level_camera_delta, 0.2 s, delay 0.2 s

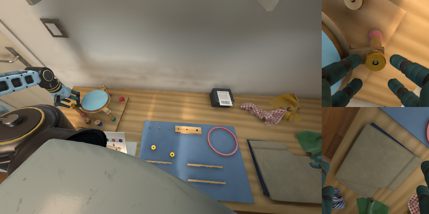R 542 426 6, 0 100 0, -52 0 85, 112, tips 19 -66 131, 19 66 131, -19 66 131, -19 -66 131. L -497 566 393, -3 100 8, -95 0 -30, 35, tips 19 26 131, 19 -26 131, -19 -26 131, -19 25 131. Base. Head 29 57. Camera 709, 0 84 54, 100 0 0

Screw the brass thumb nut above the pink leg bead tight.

R500500500i500500500m500500500r500500500 L489501494500427500499t500500500i500500500m500500500r500500500 B500500500 E500499
